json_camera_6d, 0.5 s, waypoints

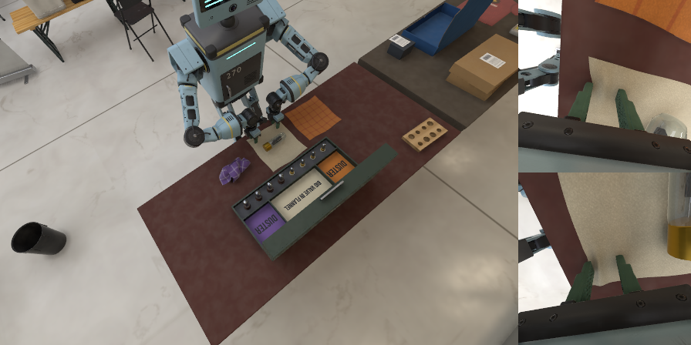R -33 -201 1479, 9 45 89, 60 69 -40, 35. L 100 -297 1514, 9 45 89, 60 69 -41, 36. Base. Camera 2036, -9 -45 -89
{"right": {"position": [-0.033, -0.201, 1.479], "rotation": [0.792, -0.574, 0.210, 0.605, 0.686, -0.404], "gripper": 0.035}, "left": {"position": [0.100, -0.297, 1.514], "rotation": [0.793, -0.572, 0.211, 0.603, 0.687, -0.405], "gripper": 0.036}, "base": [0.000, 0.000, 0.000]}

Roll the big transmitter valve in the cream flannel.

{"right": {"position": [-0.033, -0.199, 1.482], "rotation": [0.793, -0.573, 0.209, 0.603, 0.687, -0.406], "gripper": 0.034}, "left": {"position": [0.101, -0.295, 1.516], "rotation": [0.793, -0.572, 0.208, 0.603, 0.687, -0.406], "gripper": 0.032}, "base": [0.000, 0.000, 0.000]}
